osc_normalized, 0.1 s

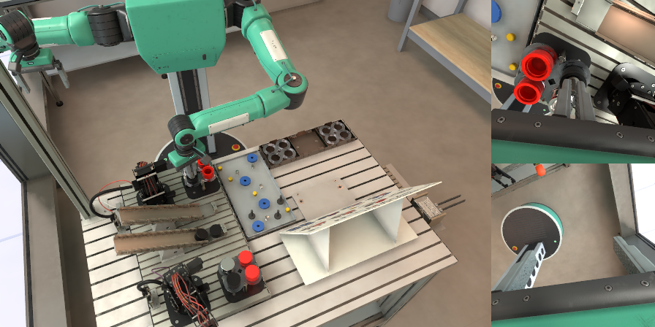R 295 -449 1169, -1 -1 -100, 0 -100 1, 110. L 560 -49 935, 0 0 -100, 44 -90 0, 7. Base. Camera 1331 -14 1926, -61 12 -78, 21 98 -1

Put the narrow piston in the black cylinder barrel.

[0.000, 0.000, 0.000, 0.000, 0.000, 0.000, -1.00, 0.002, -0.001, -0.002, 0.000, 0.000, 0.000, 0.69, 0.000, 0.000, 0.000]
